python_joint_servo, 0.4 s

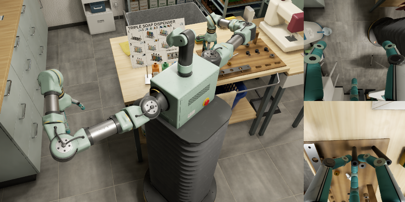R joints 96 91 -107 88 -119 95 -151, 334 -630 103, -1 0 -100, 49 -87 0, 18, tips 0 -16 147, 16 9 146, -14 9 147. L joints 134 85 -106 115 -136 150 -119, 319 465 316, 0 0 -100, 0 -100 0, 142, tips 0 82 147, 71 -41 147, -71 -41 147. Torso joints 433. Base. Camera -521 663 1231, 51 -44 -74, -68 -73 -4
right.servo_j([1.679, 1.594, -1.863, 1.533, -2.070, 1.663, -2.640])
right.gripper.move(0.018)
right.move_thumb(0.000, -0.016, 0.147)
right.move_index(0.016, 0.009, 0.146)
right.move_middle(-0.014, 0.009, 0.147)
left.servo_j([2.340, 1.482, -1.848, 2.009, -2.369, 2.617, -2.073])
left.gripper.move(0.142)
left.move_thumb(0.000, 0.082, 0.147)
left.move_index(0.071, -0.041, 0.147)
left.move_middle(-0.071, -0.041, 0.147)
torso.move(0.433)
base.move(0.000, 0.000, 0.000)

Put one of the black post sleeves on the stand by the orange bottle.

right.servo_j([1.718, 1.609, -1.789, 1.556, -2.148, 1.812, -2.693])
right.gripper.move(0.000)
right.move_thumb(0.000, -0.008, 0.144)
right.move_index(0.007, 0.004, 0.142)
right.move_middle(-0.004, 0.003, 0.142)
